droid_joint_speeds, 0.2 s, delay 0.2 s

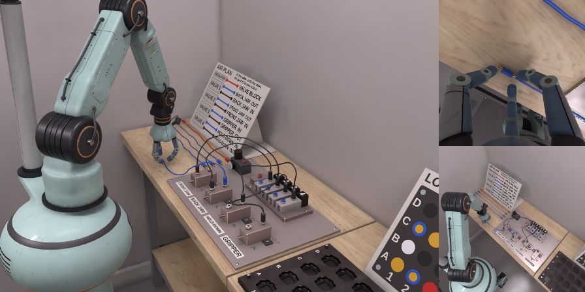R joints -30 36 116 10 20 119, 381 251 23, 2 12 -99, -14 -98 -12, 34, tips 0 -37 147, 17 9 147, -16 10 147. Torso joints 318. Camera -279 -1015 755, 53 73 -44, 81 -59 -2

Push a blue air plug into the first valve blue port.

[-0.02, 0.06, -0.04, -0.05, 0.00, 0.11, 0.76, 0.000, 0.000, 0.000, 0.000, 0.000, 0.000, 0.000, 0.000, 0.000, 0.000]
